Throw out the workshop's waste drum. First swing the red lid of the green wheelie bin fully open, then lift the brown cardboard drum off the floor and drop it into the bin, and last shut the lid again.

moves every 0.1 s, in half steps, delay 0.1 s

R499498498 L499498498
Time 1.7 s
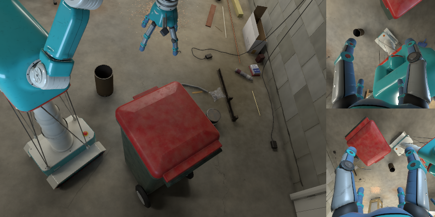C559 R520636392501600500431501572126t500427623i572500623m500572623r428500623e460618411 L439657465500600499570499428126t500573623i573500623m500427623r427500623e381625503

R499500498 L499500498
R499504498e501508502 L499504498e502510503
R497512500e501516502 L499510498e506522505
R497518500e501524502 L499518498e506530505
R499524498e501530502 L498526501e506536505
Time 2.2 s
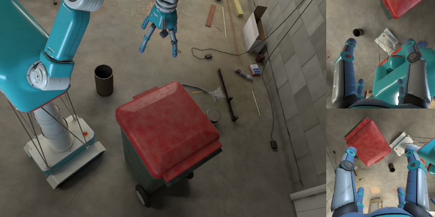C559 R520638392501600500431501572126t500427623i572500623m500572623r428500623e460620411 L439659465500600499570499428126t500573623i573500623m500427623r427500623e382627503

R499532498e502536499 L497532500e506542505
R499538498e500540500 L499538498e505546504
R499542498e500542503 L499544498e506548505
R499548498e497544507 L499548498e507550510
R499546498e497542507 L499546498e506548508
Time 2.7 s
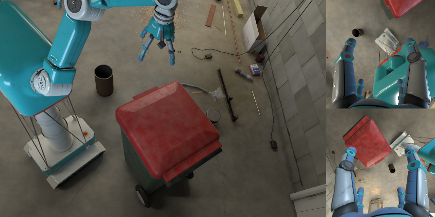C559 R520649391501600500431501572126t500427623i572500623m500572623r428500623e460630412 L439670465500600499570499428126t500573623i573500623m500427623r427500623e384639505

R499542498e498540504 L499542498e505546507
R499538498e500540503 L499538498e505544504
R499534498e500540500 L499534498e503542500
R497534500e500540500 L499534498e503542500
R497538500e501542502 L499538498e504544502
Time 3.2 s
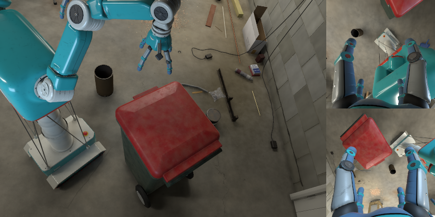C559 R520661392501600500431501572126t500427623i572500623m500572623r428500623e460641413 L439682465500600499570499428126t500573623i573500623m500427623r427500623e385651506

R499540498e501542502 L497542500e503546505
R500542500e502542503 L498542501e503546505
R500540500e501542502 L500538500e505544504
R499536498e501540502 L499536498e504544502
R499538498e501540502 L499538498e505544504
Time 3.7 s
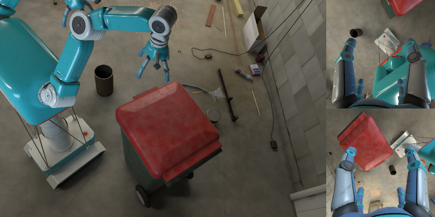C559 R520673392501600500431501572126t500427623i572500623m500572623r428500623e460653413 L439693465500600499570499428126t500573623i573500623m500427623r427500623e386664507

R499538498e501540502 L499540498e505544504
R498536501e501540502 L499538498e504542502
R499536498e501540502 L499536498e504542502
R499536498e502540503 L499536498e504542502
R499540498e501542504 L499540498e503544505
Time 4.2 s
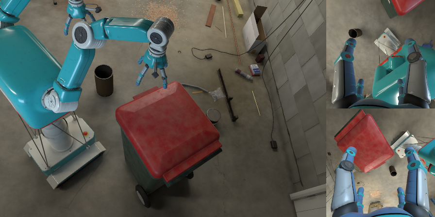C559 R520684392501600500431501572126t500427623i572500623m500572623r428500623e461664414 L439705465500600499570499428126t500573623i573500623m500427623r427500623e387676508

R499540498e501542504 L497538500e503544505
R499536498e502542503 L498536501e505544504
R497538500e502542503 L500538500e505544504
R499542498e502542506 L499542498e506546505
R500538500e502540503 L499538498e506544505
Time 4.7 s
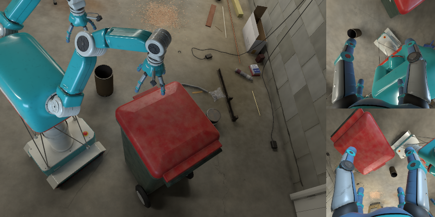C559 R520695392501600500431501572126t500427623i572500623m500572623r428500623e461676415 L439716465500600499570499428126t500573623i573500623m500427623r427500623e388688509

R500536500e502540503 L500538500e506542505
R497536500e502540503 L499536498e505542504
R497540500e502542506 L499538498e506544505
R499538498e503542505 L499538498e506544505
R500538500e503542505 L499540498e506544505
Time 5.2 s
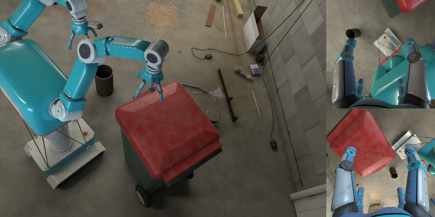C559 R520707392501600500431501572126t500427623i572500623m500572623r428500623e461687416 L439727465500600499570499428126t500573623i573500623m500427623r427500623e390700510

R499540498e503542505 L499540498e506544505
R499538498e503542505 L497538500e506546505
R499538498e502542506 L497538500e507546507
R499538498e502540506 L499538498e507544507
R497536500e502540506 L499536498e508542504
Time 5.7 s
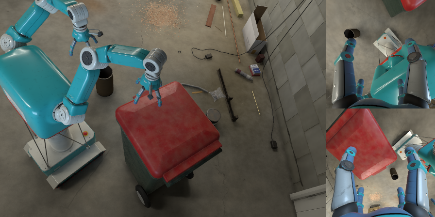C559 R520718392501600500431501572126t500427623i572500623m500572623r428500623e462698417 L439739465500600499570499428126t500573623i573500623m500427623r427500623e392712512

R496534498e503540505 L499534498e508544504
R498530497e504540502 L499530498e508542501
R499522498e505534497 L499522498e507536500
R498516497e502524499 L498516497e506526501
R496508498e501512502 L496510498e505516504
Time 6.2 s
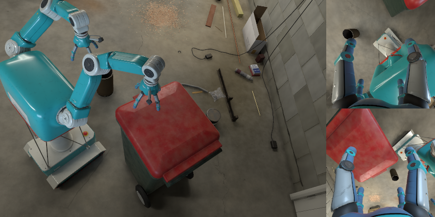C559 R520726392501600500431501572126t500427623i572500623m500572623r428500623e463709418 L439747465500600499570499428126t500573623i573500623m500427623r427500623e394723512

R498502497 Le502508503
R499500498 L499500498
hold
hold
hold
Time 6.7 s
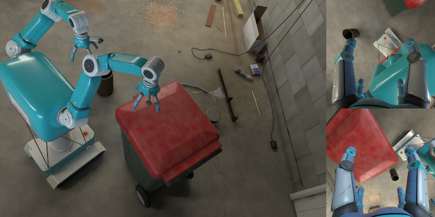C559 R520727391501600500431501572126t500427623i572500623m500572623r428500623e463711418 L439748465500600499570500428126t500573623i573500623m500427623r427500623e394725512

R500510497503504500500t500507500i493500500m500493500r507500500 L503508490496496498500t500492500i492500500m500508500r508500500e495496503
R503524493507510500500t500512500i488500500m500488500r512500500 L509516481491492494500t500488500i488500500m500512500r512500500e492494506
R508540490511516502500t500511500i489500500m500489500r511500500 L517526471488488489500t500489500i488500500m500512500r512500500e497502510
R511554485515520504500t500504501i497500501m500497501r503500501 L522538462482484488500t500491499i489500499m500511499r511500499e505512514
R512566479519524503500t500511502i482500502m500482502r518500502 L529546458478482486500t500494500i489500500m500511500r511500500
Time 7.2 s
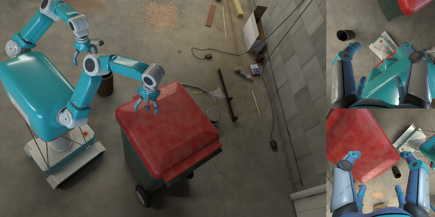C559 R521734390500600506437495578109t500439623i561500624m500561624r439500624e464711419 L442753460505600492574490434108t500561623i561500623m500439623r439500623e393725513

R512570475519528503500t500499499i498500499m500498499r502500499 L532548458477480484500t500495500i489500500m500511500r511500500
R509566467517530503500t500499499 L534548461476478483500t500495500i488500500m500512500r512500500e517534525
R507562461517530503500t500497499i502500499m500502499r498500499 L535548466476478483500t500494500i488500500m500512500r512500500e517538527
R500554451517530503500t500500499i504500499m500504499r496500499 L537548472475480481500t500492500i495500500m500505500r505500500
R493544441516532501500 L537548476476480480500t500491500i495500500m500505500r505500500
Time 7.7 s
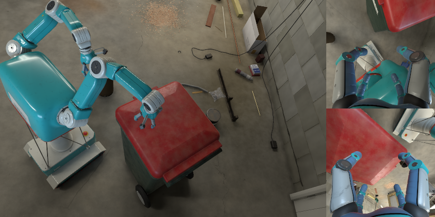C559 R524753382501597524461478589104t500440624i557500624m500557624r443500624e470713418 L452767449523593473582466455083t500552623i545500623m500455623r455500623e397732519

R485532433517530496500e509488457 L538546481476480480500t500491500i497500500m500503500r503500500
R479520432519526489500 L540546484476480480500t500501500i495500500m500505500r505500500
R476514441520522483500 L542546490476480480500t500490499i480500496m500520496r520500496
R480516453521520481500 L542544497476480480500t500498500i497500500m500503500r503500500
R482520464521520481500e497488471 L545544505476482480500t500486498i486500497m500514497r514500497
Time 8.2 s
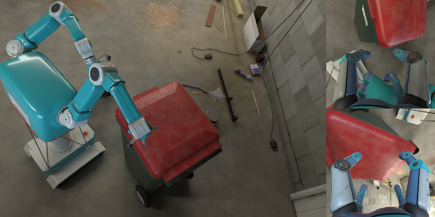C559 R520761365519589541482462591105t500441623i559500623m500559623r441500623e471709404 L465781445548578459580442484058t500540623i531500622m500469622r469500622e399742526

R484520470521518481500e507496478 L548544510475482478500t500501500i509500501m500491501r491500501
R486524476521518478500e506498477 L550544516475482478500t500501500i508500501m500492501r492500501
R489526481521518478500e509500474 L549542522475484478500
R489528484522516480500e515502472 L551542528475486478500
R490530485522516480500e515502465 L553542534473486480500
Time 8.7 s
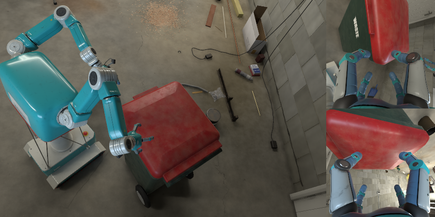C559 R517767360542575552488448585105t500441623i559500623m500559623r441500623e472708399 L478792449567558453569428509066t500540623i539500623m500461623r461500623e401751531

R491532487522516480500e517504461 L558542540472486478500
R491532487524516478500e523510460 L558540545472488478500
R492534489525516480500e522510451 L560540548472490478500
R495536489525516480500e524512447 L560540548472492478500
R494534492525514480500e530518445 L557540543471496479500
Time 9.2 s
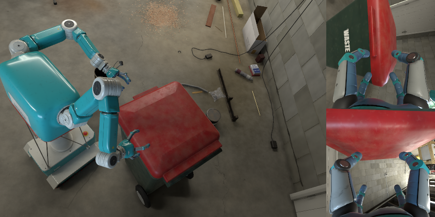C559 R515777357563552558488432573105t500441623i559500623m500559623r441500623e477710388 L495804461581531450551422535067t500540623i540500623m500460623r460500623e401782539

R495534493525514483500e524520440 L552542537470500482500e490610482
R495530493521512485500 L540536523474502487500e496584476
R495524496516510489500 L529528509479504490500e502556474
R498518497511506492500 L519520496485504493500e507532478
R499512498508504494500 L511512495489502495500
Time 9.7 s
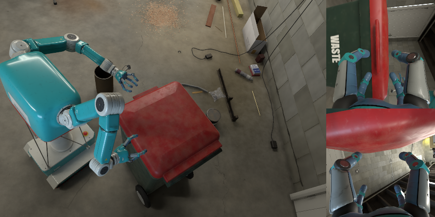C559 R515785355575530558485421560105t500441623i559500623m500559623r441500623e482714373 L506813467583507444542427553067t500540623i540500623m500460623r460500623e400806535

L504504495
hold
L499498498500500500500
hold
hold
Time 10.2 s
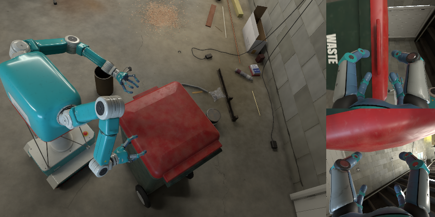C559 R515786355577527558484420558105t500441623i559500623m500559623r441500623e482715369 L507815466582504443542428555067t500540623i540500623m500460623r460500623e401808533

hold
R499496498 L499496498
R498496497 L499494498
hold
hold
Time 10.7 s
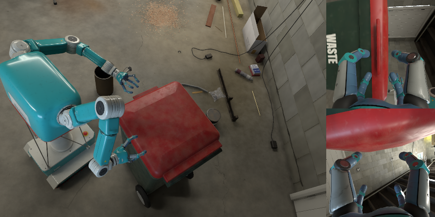C559 R515786355577528558484420558105t500441623i559500623m500559623r441500623e482715369 L507815466582504443542428555067t500540623i540500623m500460623r460500623e401808532

hold
R497498500502500499500 L510500483
R497500500503500498500 L522500465
R499504498503502498500 L529500455
R499506498505502497500e514512492 L529498455
